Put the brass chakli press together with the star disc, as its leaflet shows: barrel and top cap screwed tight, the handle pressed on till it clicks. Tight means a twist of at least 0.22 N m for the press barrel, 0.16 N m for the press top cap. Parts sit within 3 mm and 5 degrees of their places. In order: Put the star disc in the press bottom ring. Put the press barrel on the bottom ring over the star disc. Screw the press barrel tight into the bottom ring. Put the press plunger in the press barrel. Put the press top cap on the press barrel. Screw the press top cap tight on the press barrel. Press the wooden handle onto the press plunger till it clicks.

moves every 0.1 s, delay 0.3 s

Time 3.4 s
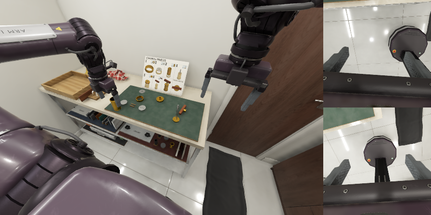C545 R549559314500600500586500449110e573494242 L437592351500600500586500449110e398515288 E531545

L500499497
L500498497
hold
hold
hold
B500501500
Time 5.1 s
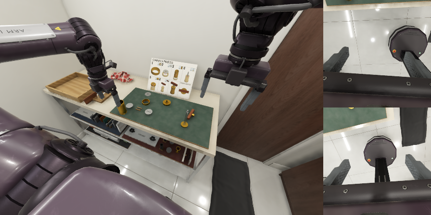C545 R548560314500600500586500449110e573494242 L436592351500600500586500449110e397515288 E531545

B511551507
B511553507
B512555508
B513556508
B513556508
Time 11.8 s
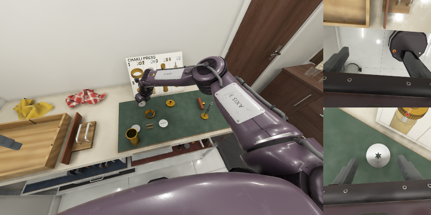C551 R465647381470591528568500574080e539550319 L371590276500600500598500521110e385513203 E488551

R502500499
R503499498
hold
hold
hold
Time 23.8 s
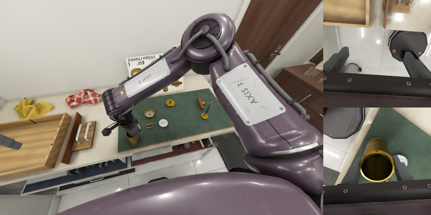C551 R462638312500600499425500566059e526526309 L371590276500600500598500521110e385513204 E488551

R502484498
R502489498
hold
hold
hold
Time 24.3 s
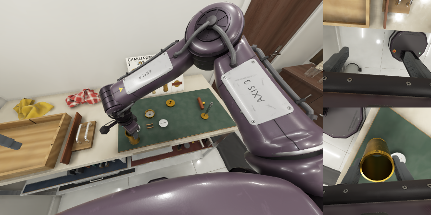C551 R463632311500600499425500566059e527522308 L371590276500600500598500521110e385513203 E488551

R505492509501491500500
R509486517501481499500
R510485519501470499500
R509488519501459498500
R508488519501453497500e497494495
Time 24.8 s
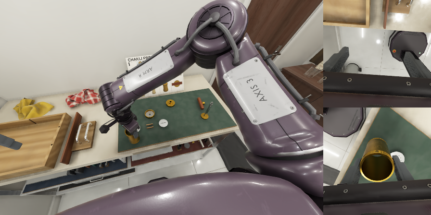C551 R463631313500600500421500562059e528520307 L371590276500600500598500521110e385513203 E488551

R507488519501450497500e499498498
R508489520500449497500e499499499
R509489521500449496500e500500500
R509490519499451496500e500503502
R509491519499452496500e499504503
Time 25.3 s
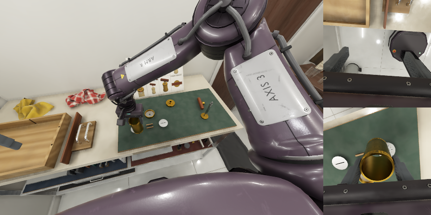C551 R467624324504600502401504488059e529515305 L371590276500600500598500521110e385513203 E488551

R509493519498451495500e498505502
R509494520498449495500e498508504
R509495520497449494500e498510505
R509496521497449494500e497511505
R510500522497450494500e497513506
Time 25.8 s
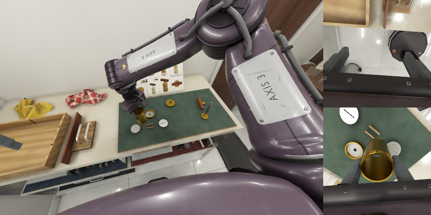C551 R471620336508599506453509412059e530515305 L371590276500600500598500521110e385513203 E488551

R511503523497453494500e496514506
R511508523497465495500e496518507
R511513523498479497500e496522508
R508514516499490499500e496522508
R505511508
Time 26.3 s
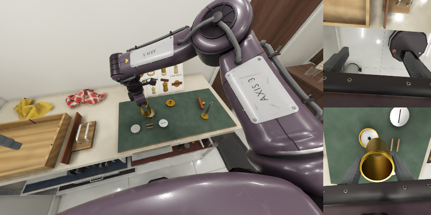C551 R476620349512599510546503411059e530521309 L371590276500600500598500521110e385513203 E488551

R503505502
R502500499
hold
hold
R501504499
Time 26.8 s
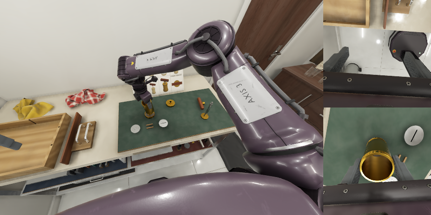C551 R479627356513599510563500422059e530529312 L371590276500600500598500521110e385513202 E488551

R500510499
R500511498
R500509498
R500504498
R500501497
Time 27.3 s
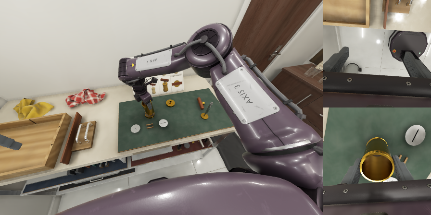C551 R479630357513599510563500422059e529531312 L371590276500600500598500521110e385513203 E488551

R500499498499500501500
R502499499498499503500
R504499501496500505500
R506499502495500507500
R506499502495500506500
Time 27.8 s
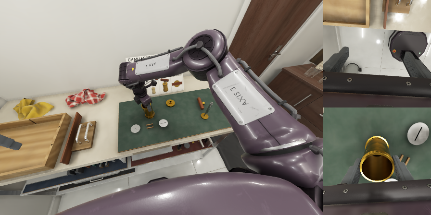C551 R478634356512599509563500422059e529533313 L371590276500600500598500521110e385513203 E488551

R505500501496500505500
R503501500
R503501500500504501500 L501499498
R502501499500525500500
R501501499500547500500
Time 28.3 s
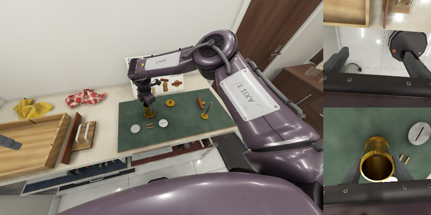C551 R480634357502600501563500422059e536534315 L371590276500600500598500521110e385513203 E488551

R501502499500556500500
R502502499500557500500
R502502499500558500500
R502502498500558500500e501513502
R502502498500558500500e498505500
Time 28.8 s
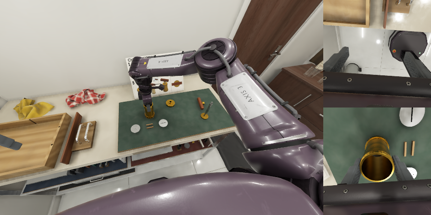C551 R480635358501600500508500400059e538539317 L371590276500600500598500521110e385513203 E488551

R502502498500558500500e498504500
R502502498500558500500e498504500
R502502498500558500500e498504500
R501502498500557500500e498505500
R501502498500557500500e499503500
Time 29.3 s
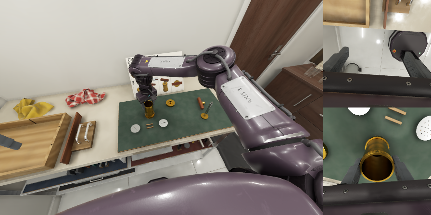C551 R480635358501600499414500449059e539544318 L371590276500600500598500521110e385513203 E488551

R502502498500558500500e501505501
R501502498500558500500e501505501
R501502498500558500500e500501500
R501502498501558500500e500502500
R501502498500558500500e499503500
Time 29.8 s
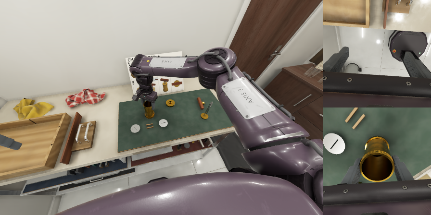C551 R480635358499600499416500555059e540545319 L371590276500600500598500521110e385513203 E488551

R501502498500557500500e496501499
R501502498501557500500e496498499
R501502498501558500500e497502500
R501502498500558500500e494502499
R501502499500558500500e496501499
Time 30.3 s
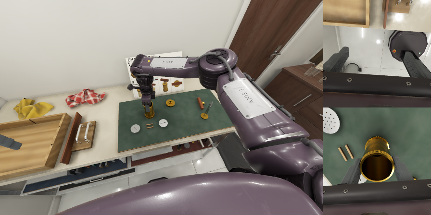C551 R480635358499600500512500599059e541544319 L371589276500600500598500521110e385513203 E488551

R500502498501558500500
R501502498500554500500e495512500
R501502499500532500500
R501502498500510500500
hold
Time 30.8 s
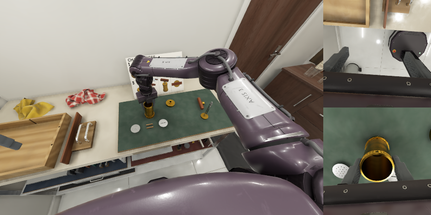C551 R480635358500600502595499532059e541546319 L371590276500600500598500521110e385513203 E488551

R501502499500500500500
R501503499500500500514
hold
hold
hold
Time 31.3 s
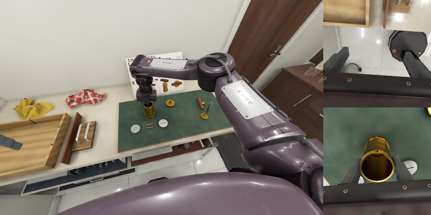C551 R480636358500600501600500503059e541548319 L371590276500600500598500521110e384513203 E488551

hold
hold
R502499498500495500500
R502498498500475500500
R502497498500454500500e495489498
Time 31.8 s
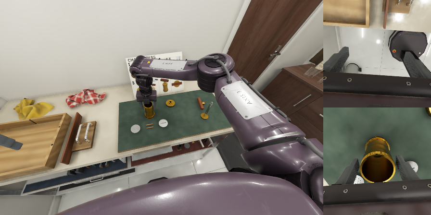C551 R480637358500600501600500503073e541548319 L371590276500600500598500521110e385513203 E488551

R501497499500444500500
R501498499500442500500e491485496
R501499499499442500500
R502498499500443500500
R502498499500443500500
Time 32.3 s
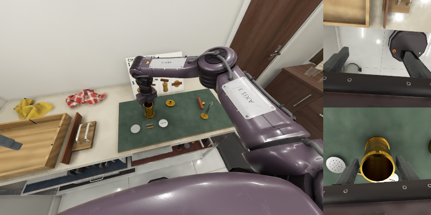C551 R480636358500600501574500568073e540544319 L371590276500600500598500521110e385513203 E488551

R502499499500442500500e489486494
R501499499500442500500e490490495
R501499499500443500500e494498498
R501500499500443500500e497503500
R502500499501443500500e498502500
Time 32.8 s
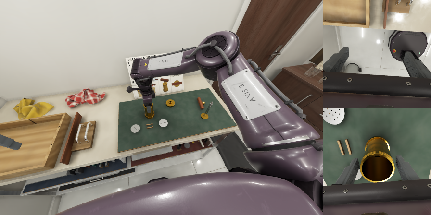C551 R480635358500600500471500596073e537535316 L371589276500600500598500521110e385513203 E488551

R502499499500443500500e499503500
R502499499500442500500e497503500
R502499499500442500500e496500499
R501499498500443500500e496500499
R501499499500443500500e498503500
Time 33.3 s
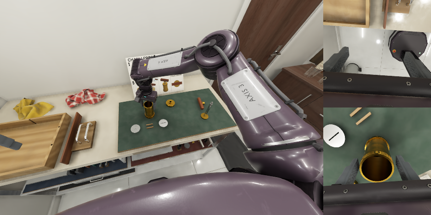C551 R480635358500600500401500517073e537534316 L371590276500600500598500521110e385513203 E488551

R501500499500442501500e498503500
R502500499500442500500e496501499
R502499499500443500500e497500499
R501498499500443500500e497502500
R501499499500447500460e498503500
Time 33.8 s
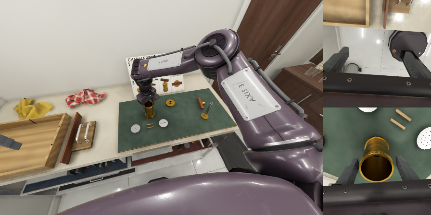C551 R481635358500600500442500419073e537534316 L371590276500600500598500521110e385513203 E488551

R501500499500467500460
R502500499500489500460
hold
hold
R501499499500500500460
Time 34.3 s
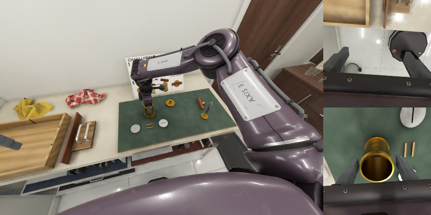C551 R480635358501600500522500403073e536534316 L371590276500600500598500521110e385513203 E488551

R501499499500500500490
R501499499500500501490
R501499499500504501490
R501500499500525500500
R501501498500547500500
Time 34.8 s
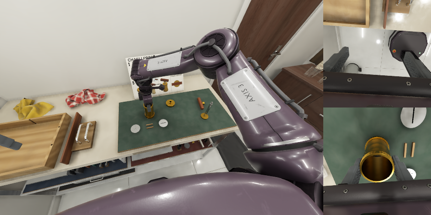C551 R480635358501600500522500403058e536533315 L371590276500600500598500521110e385513203 E488551

R501502498500556501500
R501503499500557501500
R501503499500558500500
R501503498500558500500
R501503498500557500500e499510501
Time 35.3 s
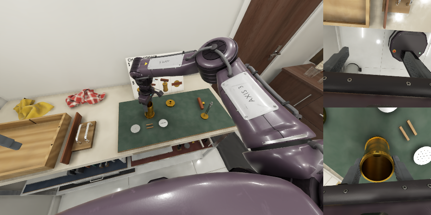C551 R480635358500600500454500411058e538538317 L371590276500600500598500521110e385513203 E488551

R501503498500558500500e497506500
R501503498500558500500e498505500
R501503498500558500500e498504500
R501503498500557500500e498504500
R501503498500557500500e498504500
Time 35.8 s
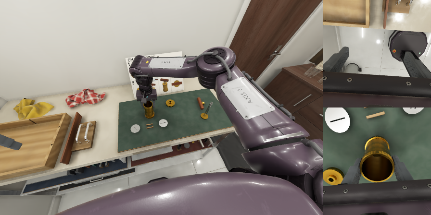C551 R480635358500600500400500503058e539544319 L371590276500600500598500521110e384513203 E488551

R501503498500558500500e498503500
R501503498500558500500e496501499
R501503498500558500500e496501499
R501503498500558500500e498504500
R501503499500557500500e497504500
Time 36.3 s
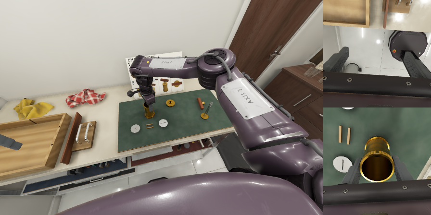C551 R480636358500600500458500591058e540545319 L371590276500600500598500521110e384513203 E488551

R501503499500557500500e495501499
R501503499500558500500e495502499
R501503499500558500500e498504500
R501503499500558500500
R501503499500554500500
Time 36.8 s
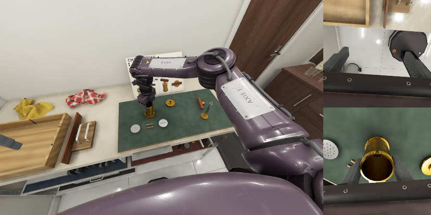C551 R480636358500600500563500578058e540544319 L371590276500600500598500521110e384513204 E488551

R501503499500533500500
R501503499500511500500
hold
hold
R501503499500500500515
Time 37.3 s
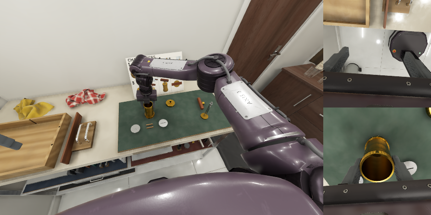C551 R480636358500600500600500504058e540548319 L371590276500600500598500521110e384513204 E488551

hold
hold
hold
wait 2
R502499498500495500500e496496499
R502498498500475500500e497491499
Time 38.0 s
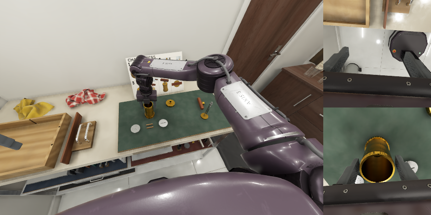C551 R480637358500600500600500503073e541549319 L371590276500600500598500521110e385513203 E488551

R501497498500453500500
R501498498500444500500
R501498499500443500500e495487497
R502498499500442500500
R502497500500442500500
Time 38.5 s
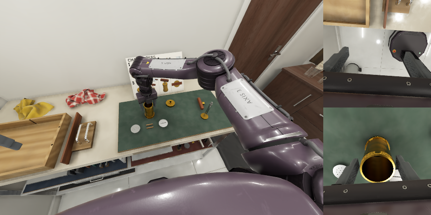C551 R480636358500600500587500550073e540546319 L371590276500600500598500521110e385513203 E488551

R502498499500443500500e492486495
R502499499500443500500
R502499499500443500500
R501499499500443501500e496496498
R501499499500442501500e498502500
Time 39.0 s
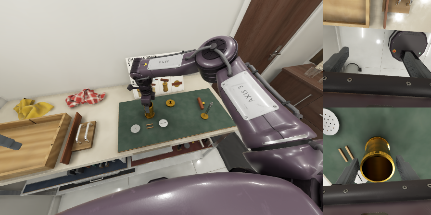C551 R480636358500600500494500600073e538537317 L371590276500600500598500521110e385513203 E488551

R502500499500442500500e498503500
R502500498500443500500e497503500
R501500498500443500500e498503500
R501499499500442500500e497501499
R501499499500442500500e497501499
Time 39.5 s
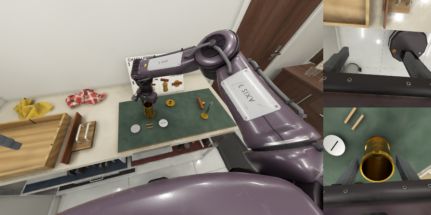C551 R481636358500600500408500538073e537534316 L371590276500600500598500521110e385513203 E488551

R502499499500443500500e497500499
R502499499500443500500e498500499
R501499499500442501500e498502500
R501499499500442501500e498505501
R501499499500443500500e497503500
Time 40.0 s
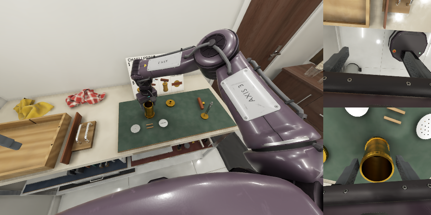C551 R481636358501600500425500434073e536534316 L371590276500600500598500521110e385513203 E488551

R502500499500447500460e496501499
R501500499500467500460
R501499499500489500460
hold
R502499499500500500460
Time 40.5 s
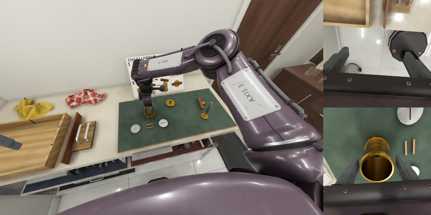C551 R481636358500600500518500402073e536534316 L371590276500600500598500521110e385513203 E488551

R502499498500500500490
R502499498500504500490
R502500499500525500490
R501501499500547501500
R501503499501556500500
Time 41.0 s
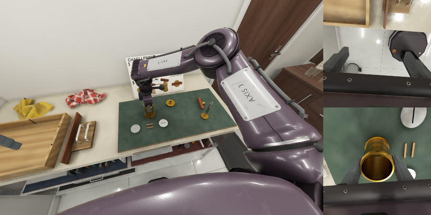C551 R480635358501600500522500402059e536533315 L371590276500600500598500521110e385513203 E488551

R501503499500557500500
R502504499500558501500
R501504498500558500500
R501504498500557500500e498511501
R501504498500557500500e497506500
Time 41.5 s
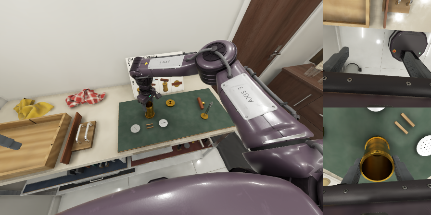C551 R480636358500600500435500424059e538540318 L371590276500600500598500521110e385513203 E488551

R501504498500557500500e497506500
R501504498500558500500e497506500
R501504498500558500500e497505500
R500504498500557500500e498504500
R500504498500557500500e495502499
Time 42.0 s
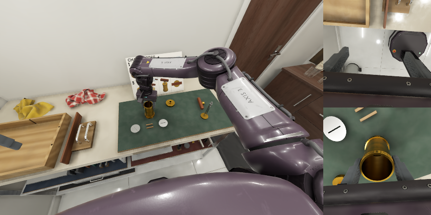C551 R481636358500600500403500525059e540544319 L371590276500600500598500521110e384513204 E488551

R500504498500558500500e496501499
R500504498500558501500e498502500
R500504499500557500500e498504500
R500504499500557500500e498505500
R500504499500558500500e498504500
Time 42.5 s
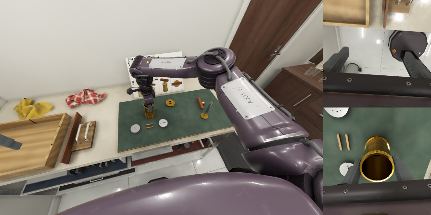C551 R480636358500600500480500598059e540544319 L371590276500600500598500521110e384513204 E488551

R500504499500558500500e498504500
R500504499500557500500e496501499
R500504499500557500500e497507500
R500504499500553500500e499512501
R500503499500533500500
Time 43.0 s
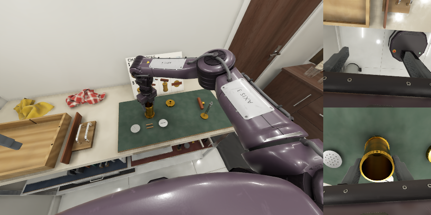C551 R480636358500600500579500561059e540545319 L371590276500600500598500521110e384513204 E488551

R501503499500511500500
hold
hold
R501503499500500500515
R501503499500500500514
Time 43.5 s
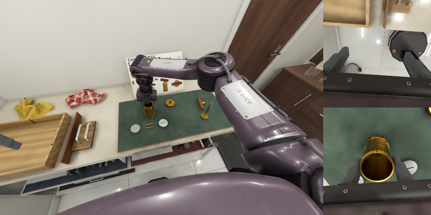C551 R480636358500600500600500503059e540547319 L371589276500600500598500521110e384513204 E488551

R501503499500499500500
hold
R500500499
hold
R501499498501496500500
R502501498501475500500
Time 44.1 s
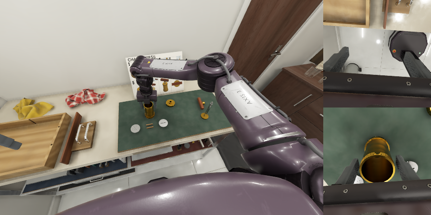C551 R481637358500600500600500503073e541548319 L371589276500600500598500521110e385513203 E488551

R502503499500454500500
R502504499499445500500
R502504499500443500500e492488497
R502504499500443500500e493488497
R502503499500443500500e490489496
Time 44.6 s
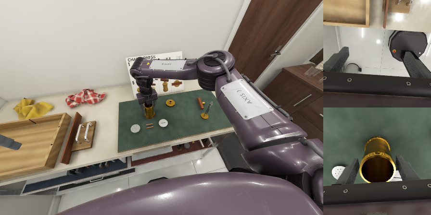C551 R480638358500600500587500549073e540546319 L371589276500600500598500521110e385513203 E488551

R501504499500443500500
R501505499500443501500e494497498
R502506499500444501500e497504500
R502506499500443500500e497506500
R502505500501443500500e496506500
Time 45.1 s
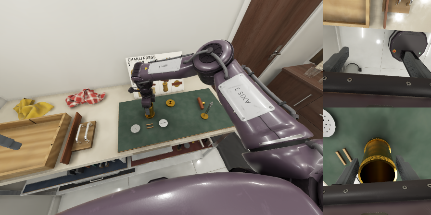C551 R481641358500600500495500600073e537540317 L371590276500600500598500521110e385513203 E488551

R501505499501443500500e496506500
R501505498500443500500e496507500
R501505498500443500500e496507500
R501505499500443500500e497506500
R501506499500443500500e494505499
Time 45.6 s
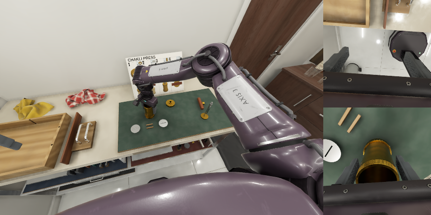C551 R481644358500600500409500541073e537541317 L371590276500600500598500521110e385513203 E488551

R502506499500443500500e497506500
R502505499500443500500e497507500
R502505499500443500500e497507500
R501505499500444501500e497505500
R501503500500444501500e498504500
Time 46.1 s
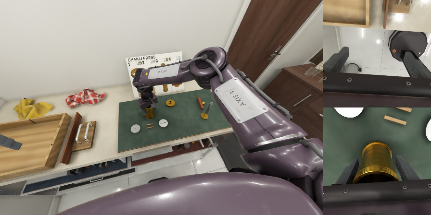C551 R481648358501600500423500437073e536544318 L371590276500600500598500521110e385513203 E488551

R502500500500447500460e496504499
R502499499500467500460
R501499499500489500460
R502499499500499500460
R501499499500500500490
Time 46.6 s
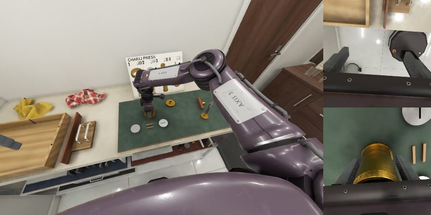C551 R481649358500600500513500401072e536545318 L371589276500600500598500521110e385513203 E488551

R501499499500500500490
R501499499500500500490
hold
hold
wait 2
R501502499500523500500
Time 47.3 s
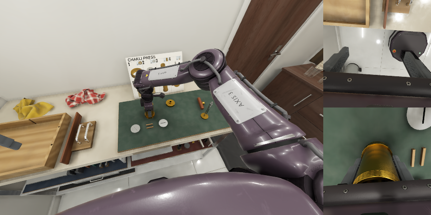C551 R481649358500600500518500402058e535545318 L371589276500600500598500521110e385513203 E488551

R501504498500545500500
R501507498500552500500
R501509498500553500500
R501509499500553500500
R501509499500553500500
R501509499500553500500
